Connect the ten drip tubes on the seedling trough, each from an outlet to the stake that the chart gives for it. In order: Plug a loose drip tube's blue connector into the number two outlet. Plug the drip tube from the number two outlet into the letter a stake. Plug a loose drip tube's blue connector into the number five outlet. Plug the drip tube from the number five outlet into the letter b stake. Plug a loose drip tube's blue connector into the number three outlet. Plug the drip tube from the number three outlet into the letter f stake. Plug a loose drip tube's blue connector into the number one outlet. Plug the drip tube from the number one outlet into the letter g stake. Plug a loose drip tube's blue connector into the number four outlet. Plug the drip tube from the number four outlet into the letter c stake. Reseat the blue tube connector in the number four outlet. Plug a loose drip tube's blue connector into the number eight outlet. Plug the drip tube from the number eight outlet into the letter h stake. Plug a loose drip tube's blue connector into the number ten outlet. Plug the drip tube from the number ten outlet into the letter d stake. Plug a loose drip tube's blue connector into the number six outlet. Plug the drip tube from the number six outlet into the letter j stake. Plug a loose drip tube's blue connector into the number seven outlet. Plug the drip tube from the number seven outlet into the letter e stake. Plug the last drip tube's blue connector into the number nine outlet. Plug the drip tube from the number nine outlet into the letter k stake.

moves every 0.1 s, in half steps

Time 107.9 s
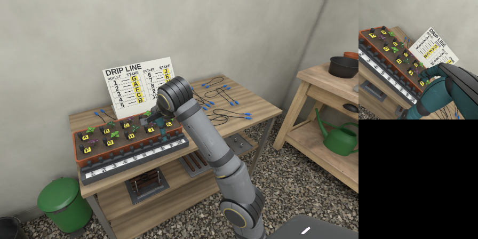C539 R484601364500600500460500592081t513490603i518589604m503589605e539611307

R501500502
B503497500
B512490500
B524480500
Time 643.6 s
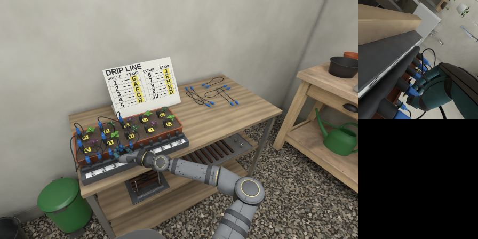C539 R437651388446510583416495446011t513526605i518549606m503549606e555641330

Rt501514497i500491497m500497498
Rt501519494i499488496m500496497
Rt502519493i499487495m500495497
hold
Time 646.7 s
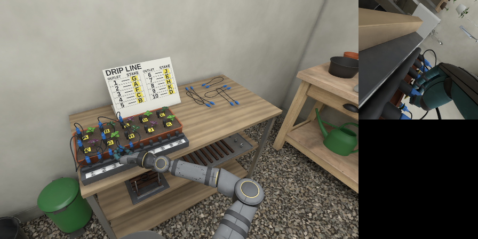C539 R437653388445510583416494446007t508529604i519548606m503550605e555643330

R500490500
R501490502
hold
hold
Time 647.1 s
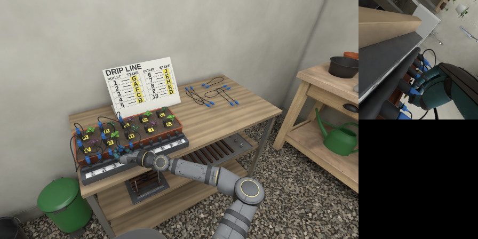C539 R437652388445511583416495446007t511529604i520548606m504550605e555641330

hold
hold
hold
hold
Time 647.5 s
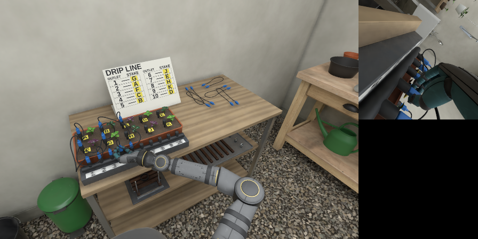C539 R437652389445511583416495446007t512529605i520548606m504549605e555641330

hold
R502494499
hold
hold
R500494500
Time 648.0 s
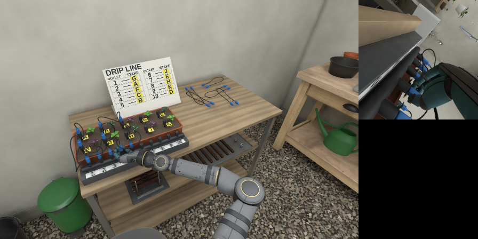C539 R437652389445511583416495446007t512529605i520548606m504549605e555641330

hold
hold
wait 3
R500494500
R500492500
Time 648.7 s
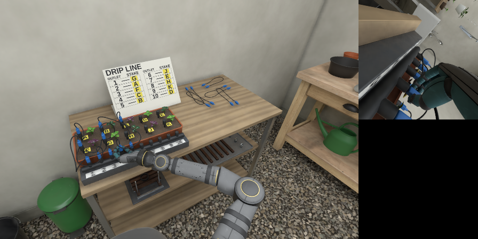C539 R437651389445511583416495446007t512529605i520548606m504549605e555641330

R500490500
R501490498
R499490498
R499492498
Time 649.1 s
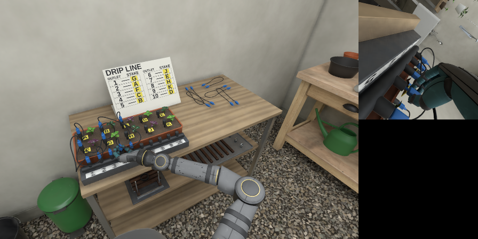C539 R437650388445511583416495446007t511529604i520548606m503549605e555640330

R500492500
hold
hold
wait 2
R500498500
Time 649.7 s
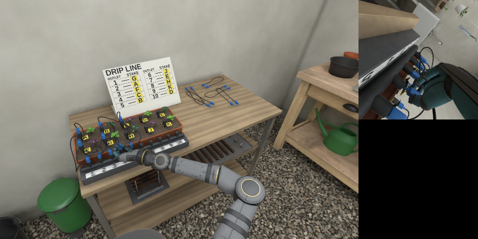C539 R437649388445511583416495446007t510529604i520547605m503550605e555639330

hold
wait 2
R501498502t506528487i497481491
R501496502t505526489i497483492m500491496
Rt505524490i498484493m500492496
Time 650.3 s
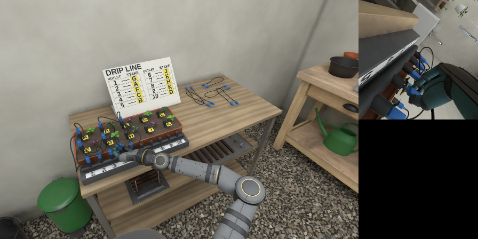C539 R437649388445511583416495446007t510529604i517548605m503550605e555639330

Rt505522492i500484494m501493497
Rt505521492i499485494m501493497
Rt505521492i495488495
hold
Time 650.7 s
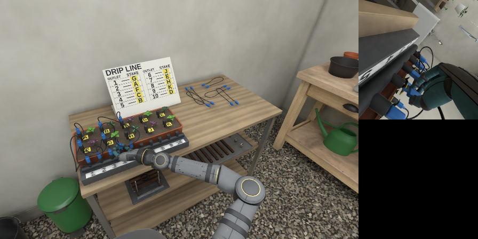C539 R437649389445511583416495446007t509528605i519546605m504550605e555639330

Rt506520493
hold
hold
hold
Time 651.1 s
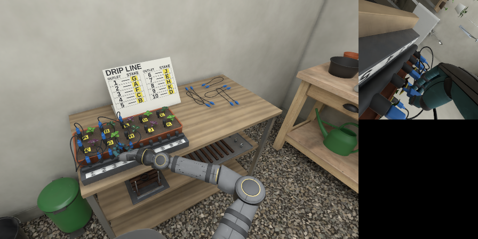C539 R437649389445511583416495446007t509528605i518547606m503550605e555639330

hold
R500500500499500502500
R502500499495500506500
R502500499494500508500
R502502499492500509500
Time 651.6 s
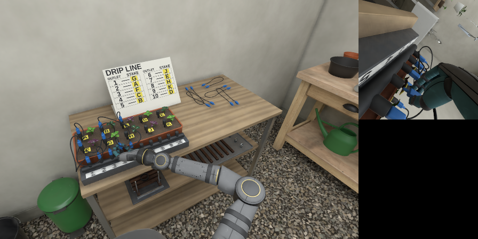C539 R437649388445511583416492446007t509528605i518547606m503550605e556640330

R500502500492500509500
R500502500492500509500
R500502500492500509500
R500502500494500508500
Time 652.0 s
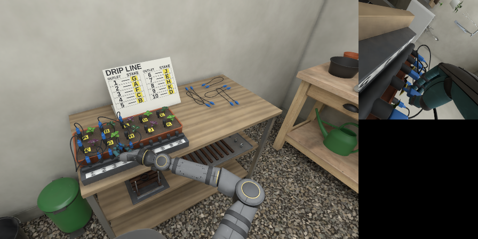C539 R437649388445512582417486446007t509528605i518547606m503550605e556644330

R500502500495500506500
hold
hold
hold
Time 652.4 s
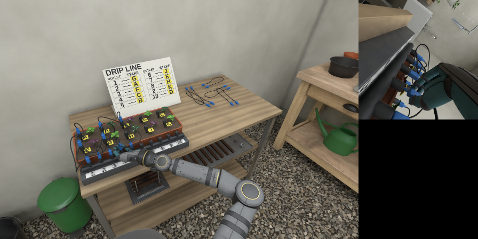C539 R437649388444512582417483446007t509528605i518547606m503550605e556646330

R499498502
hold
R496498501
R496500501
hold
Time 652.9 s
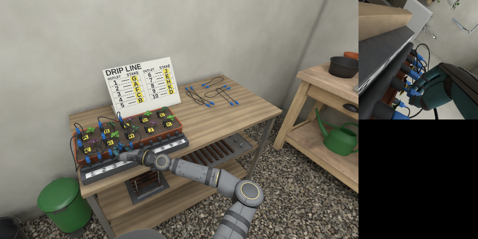C539 R437649388444512582417483446007t509528605i518547606m503550605e556645330

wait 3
R502500499
hold
R502502499
hold
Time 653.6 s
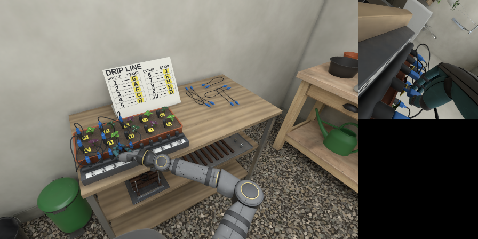C539 R437649388444512582417483446007t509528605i518547606m503550605e556645330

R500504500
R500506500
hold
R500506500
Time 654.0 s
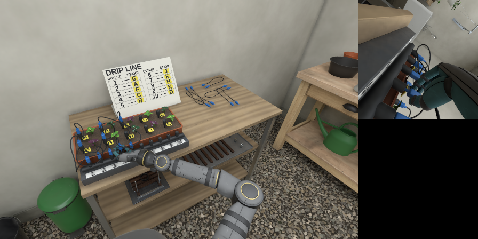C539 R437650388444512582417483446007t509528605i518547606m503550605e556646330

hold
R500506500
R501506502
R501506502
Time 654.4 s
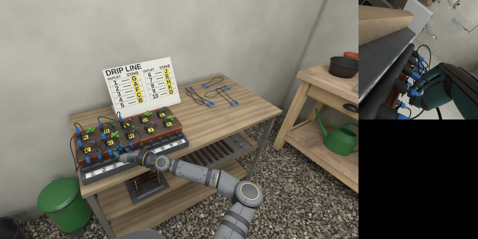C539 R437651388444512582417483446007t508528605i518547606m503550605e556647330

R501506502
R501506502
hold
hold
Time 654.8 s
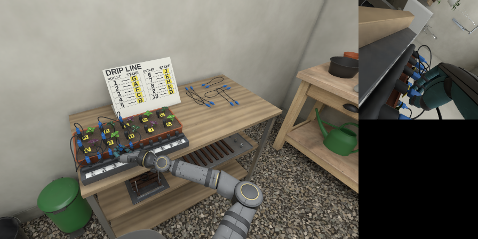C539 R437651388444512582417483446007t508528605i518547606m503550605e556647330

hold
R498500501
Rt506519494i499488496m500494498
Rt506514496i499493497m500496498
Rt505504499i499501499m500501500
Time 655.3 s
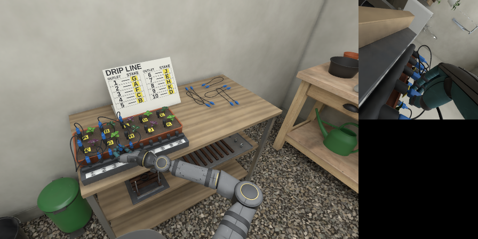C539 R437651388444512582417483446008t508528605i519547606m503550606e556647330

Rt505497500i500507500m500504500
Rt505496500i500508500m500504500
Ri500507500
R500498500t502498500i500503500
